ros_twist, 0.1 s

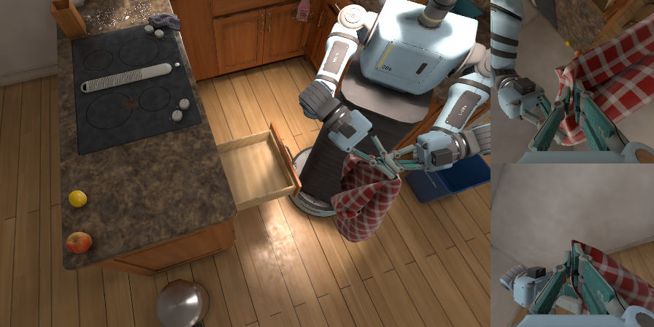R 556 13 1434, 34 92 -18, 68 -37 -63, 2. L 504 13 1366, 53 -79 -31, 43 57 -71, 6. Camera 923 -159 1970, -39 -20 -90, -45 89 0

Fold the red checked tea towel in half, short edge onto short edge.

right_twist: {linear: {x: 0.000, y: 0.000, z: 0.000}, angular: {x: 0.00, y: 0.00, z: 0.00}}
right_gripper: {position: 0.000}
left_twist: {linear: {x: -0.016, y: -0.002, z: -0.022}, angular: {x: -0.07, y: -0.02, z: 0.01}}
left_gripper: {position: 0.007}
